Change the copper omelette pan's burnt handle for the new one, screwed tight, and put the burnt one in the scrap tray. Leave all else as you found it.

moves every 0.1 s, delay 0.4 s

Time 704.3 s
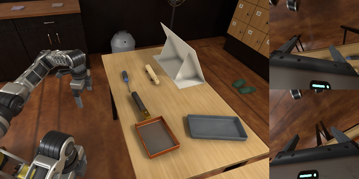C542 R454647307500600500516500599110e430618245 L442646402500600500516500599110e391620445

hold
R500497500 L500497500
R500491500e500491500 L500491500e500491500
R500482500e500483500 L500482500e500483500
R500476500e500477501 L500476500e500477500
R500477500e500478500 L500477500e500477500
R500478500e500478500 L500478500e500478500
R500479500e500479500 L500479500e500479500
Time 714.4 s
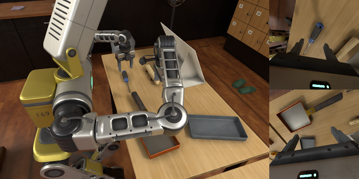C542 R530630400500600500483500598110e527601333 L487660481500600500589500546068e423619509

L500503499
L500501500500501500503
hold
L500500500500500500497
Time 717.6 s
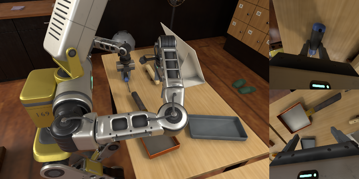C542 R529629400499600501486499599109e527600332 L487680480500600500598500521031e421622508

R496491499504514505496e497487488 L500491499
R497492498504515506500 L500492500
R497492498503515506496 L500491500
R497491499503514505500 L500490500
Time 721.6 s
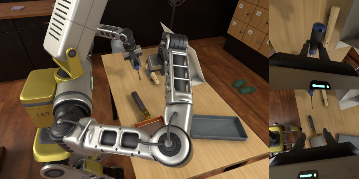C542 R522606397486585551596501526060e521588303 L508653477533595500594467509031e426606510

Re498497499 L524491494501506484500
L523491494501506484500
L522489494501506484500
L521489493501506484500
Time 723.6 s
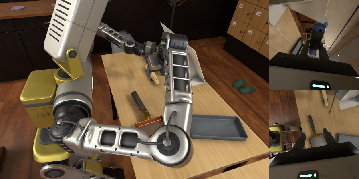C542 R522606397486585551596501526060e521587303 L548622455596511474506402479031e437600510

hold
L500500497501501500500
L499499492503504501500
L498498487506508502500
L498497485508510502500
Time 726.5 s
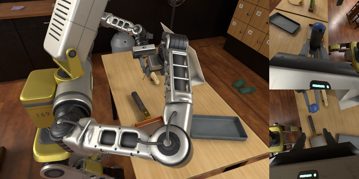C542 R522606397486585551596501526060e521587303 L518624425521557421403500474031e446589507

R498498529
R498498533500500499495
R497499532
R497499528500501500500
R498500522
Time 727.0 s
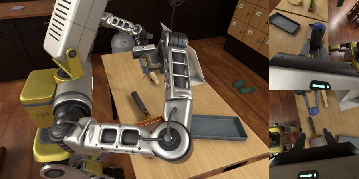C542 R522605401486585551596501526063e522586307 L518624424521557421403500474031e446589507

R497502518
R497506515
R497510514500500500496
R497515512
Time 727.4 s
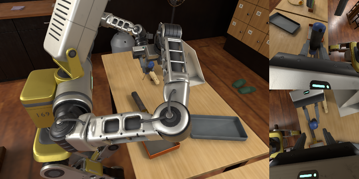C542 R521605414486585550597500526058e523583319 L518624424521557421403500474031e446589507

R497518511500500500495
R497521508
R497522506
R498518504
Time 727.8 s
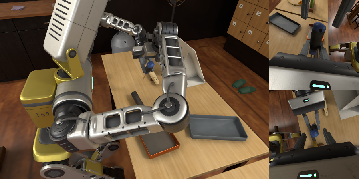C542 R520607421486585550597500526058e524583325 L518624424521557421403500474031e446589507

R499512502
R499506500
hold
R500500500
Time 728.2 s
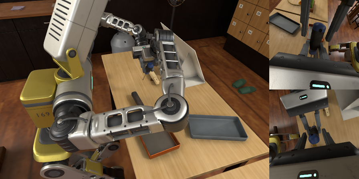C542 R519616425486585550597501526053e525587328 L518624424521557421403500474031e446589507

hold
R500500500500500500487
R500500499
R501500499500500500460
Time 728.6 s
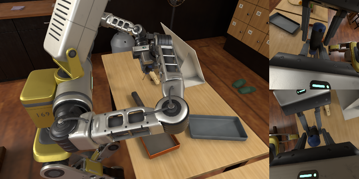C542 R518619425486585550597500526053e525589327 L518624424521557421403500474031e446589507

R501501499500500500460
hold
hold
hold
hold
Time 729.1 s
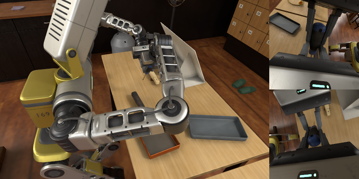C542 R518619425486585550597501526033e525589327 L518624424521557421403500474031e446589507

hold
hold
L500499501500500500527
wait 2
L500500500
L499498502
L499495505
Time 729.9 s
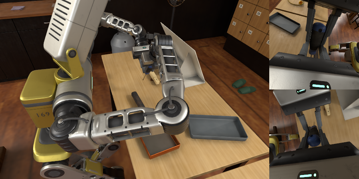C542 R518620425486585550597501526033e525589327 L518624424521557421403500474048e446589507

L499492509
L498490512500500500505
R499500498499500499500 L497491513500500500504
R499500495497499499500 L496494511
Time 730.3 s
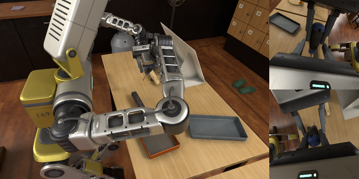C542 R518620425486585550597501526033e525589327 L518623425521557421403500474058e446589507

R500501491495499498500 L496497507
R499502487493499498500 L496500503500499500500
R498503484492498497500 L495504501
R498502483491498497500 L494508501500498500500
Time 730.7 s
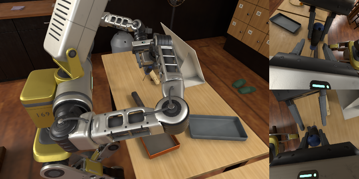C542 R518620424487586549597500526033e525589327 L517619430521557421403500474062e443590508

R499502484491498497500 L493512501500498500500
R498503485491498497500 L493515500500498500500
R498503485491498497500 L494520499500498500500
R498502484492499498500 L493524499500498500500
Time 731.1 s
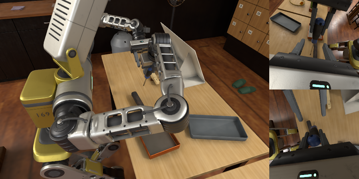C542 R518621419489591539596499528033e525586327 L515620432522557421404500473062e440592509

R498502484492499498500 L493527498
R499502483491498497500 L493530497501498500500
R499502484491498497500 L492535497501498500500
R498502484491498497500 L491538496500498500500
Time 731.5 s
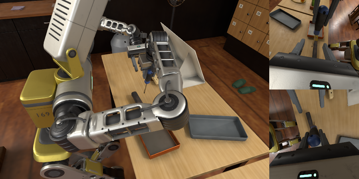C542 R517622413492596528595499531033e524583327 L513626432525557422405500470062e436596510

R498502484491498497500 L490542494500498500500
R498502484492498497500 L490545492500498500500e506499500
R499502486493499497500 L491541492
R500501490495499498500 L493531494500499500500e514491499
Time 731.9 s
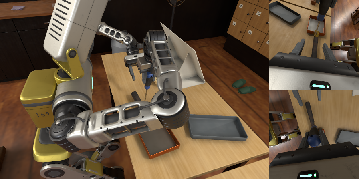C542 R516623405496599514594500533033e523580326 L509641430527557423406500467062e433601510

R500501494496499499500 L496519497
L499507499
hold
hold
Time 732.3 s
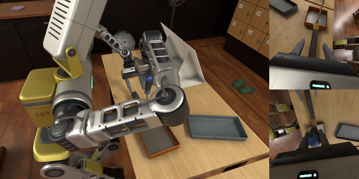C542 R516624398500600502594499535033e522577326 L505659427529557423406500465062e435601511

R500501500 L501504499501500500503
R500503500 L501509498500500500493
R500504500 L501513497e514497499
R499505501 L501516496500499500489
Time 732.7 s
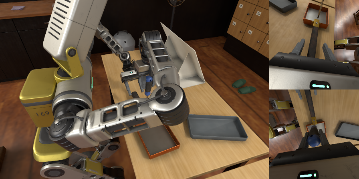C542 R515624397500600500593500536033e522577326 L504662426529557423407500464062e438600510

R499505501 L501517495
R500506500 L501517496
R500504500 L502512497
R500502500 L501508498
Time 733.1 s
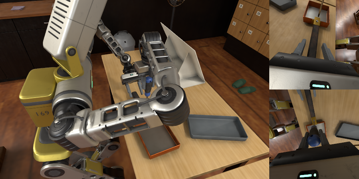C542 R515625397500600500593500536033e522577326 L505666426529557423407500464055e442599510

L500504500
L500502500500500500503
R500500500 Le499501500
L500500500500500500483
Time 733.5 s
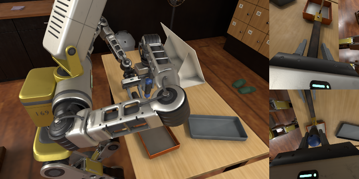C542 R515627397500600500593500536033e522578326 L505673424530557424407500464050e449599509

hold
hold
hold
hold
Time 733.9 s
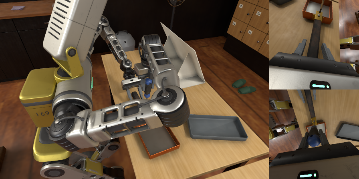C542 R515628398500600500593500536033e522579326 L505674424530557424407500464053e451599508

L500500500500500500466
hold
hold
hold
hold
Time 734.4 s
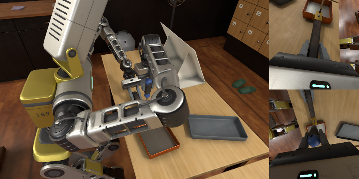C542 R515627398500600500593500536033e522579326 L505673424530557424407500464034e450599508

hold
hold
hold
hold
hold
hold
hold
hold
hold
R500499500
hold
hold
R500499500
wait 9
R500501500
hold
R500502500
R500502500
R500502500
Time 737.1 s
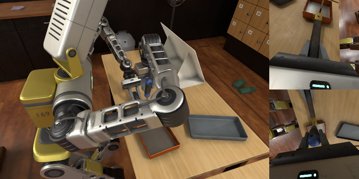C542 R515627398500600500593500536033e522579326 L505673424530557424407500464029e450599508

hold
R500501500
R500502500
R500502500
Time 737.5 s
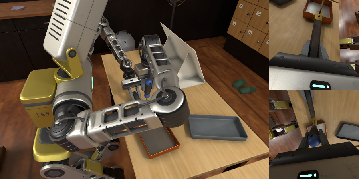C542 R515628398500600500593500536033e522579326 L505673424530557424407500464029e450599508

R500501500
R500501500
R500502500
R500502500
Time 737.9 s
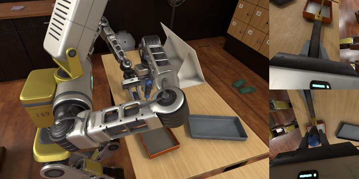C542 R515629398500600500593500536033e522580326 L505673424530557424407500464029e450599508

hold
R500502500
R500500500
hold
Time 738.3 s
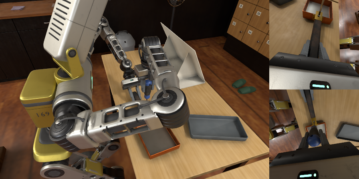C542 R515629398500600500593500536033e523580326 L505673424530557424407500464029e450599508

hold
hold
hold
hold
R500501500
R500502500
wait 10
R500502499
hold
hold
hold
hold
hold
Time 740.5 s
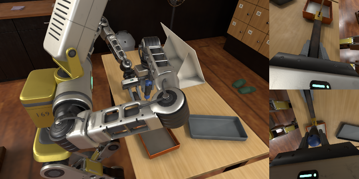C542 R515630398500600500593500536033e523580326 L505673424530557424407500464029e450599508

R500502500
hold
hold
R501502500
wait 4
R500502500
hold
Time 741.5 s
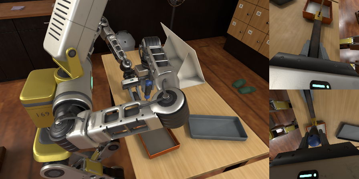C542 R515630398500600500593500536033e523580326 L505673424530557424407500464029e450599508

hold
R499502499
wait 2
R500501500
hold
R500502500
hold
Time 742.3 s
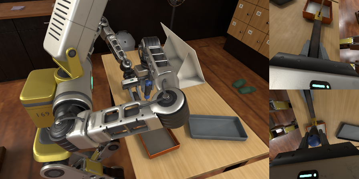C542 R515630398500600500593500536033e523580326 L505673424530557424407500464029e450599508

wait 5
R500499500500500500500
R500498500
R500497499501500500500
hold
R500498500
hold
hold
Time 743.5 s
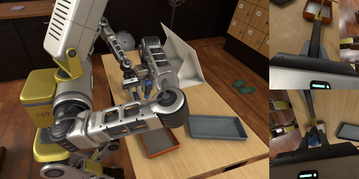C542 R515629398500600500593500536033e523580326 L505673424530557424407500464029e450599508

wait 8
R500500499
hold
hold
hold
hold
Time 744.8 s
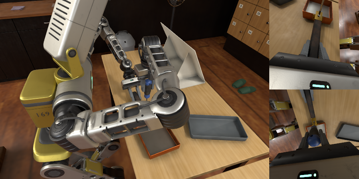C542 R515629398500600501593499536033e522580326 L505673424530557424407500464029e450599508

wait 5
R500501500
R500502500
R500503500
R500503499
R500503499
hold
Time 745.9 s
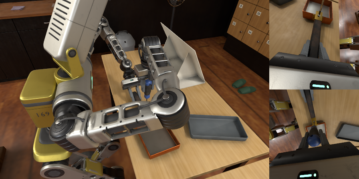C542 R515629397500600501593499536033e523580325 L505673424530557424407500464029e450599508

hold
R500500500500500500500
hold
hold
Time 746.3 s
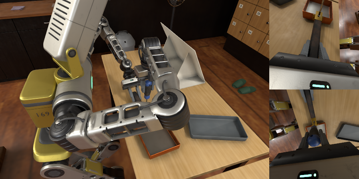C542 R515630397500600501593499536033e523580325 L505673424530557424407500464029e450599508

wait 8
R500501500
hold
R500502500
R500502500500498500500
R500502500500495500500
R500502500500493500500
R500502500500492500500
R500502500500492500500
R500502500500494500500
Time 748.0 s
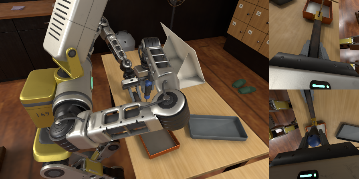C542 R515630397500600501593499538033e523580325 L505673424530557424407500464029e450599508

hold
R500501500500497500500
R500502500500497500500
R500502500500497500500
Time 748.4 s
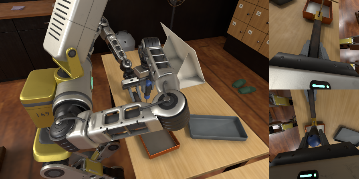C542 R515630397500600501588499547033e523581325 L505673424530557424407500464029e450599508

R500502500500497500500
R500502500500497500500
R500501500500497500500
R500502500500497500500
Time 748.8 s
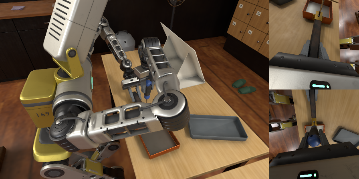C542 R515630397500600501586499551033e523581325 L505673424530557424407500464029e450599508

R500502500500497500500
hold
R500501500500496500500
R500502500500494500500
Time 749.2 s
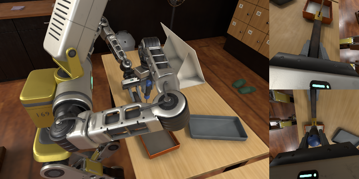C542 R515630397500600501584499555033e523582325 L505673424530557424407500464029e450599508

R500502500500492500500
R500502500500492500500
R502501500500492501500
R502502500500492501500
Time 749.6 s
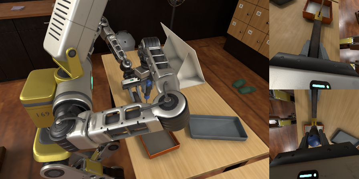C542 R515630397500600501581499559033e523582325 L505673424530557424407500464029e450599508

R500502500500492500500
R499501500500492499500
R500501500500491500500
R500502500500491500500
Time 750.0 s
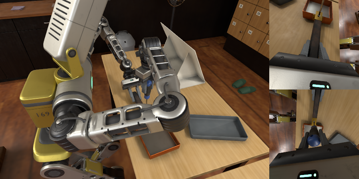C542 R515630397499600501573500568033e524583325 L505673424530557424407500464029e450599508

R500502500500492500500
R500502500500492500500
R500501500500492500500
R500501500500492500500
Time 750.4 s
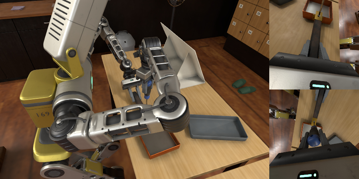C542 R515630397500600501564499577033e524584326 L505673424530557424407500464029e450599508

R500502500500492500500
R500502500500492500500
R500502500500491500500
R500501500500491500500
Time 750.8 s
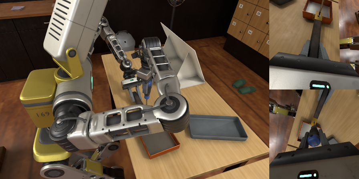C542 R515630397500600501556499583033e524585326 L505673424530557424407500464029e450599508

R500501500500492500500
R500502500500492500500
R500502501500492500500
R500502501500492500500
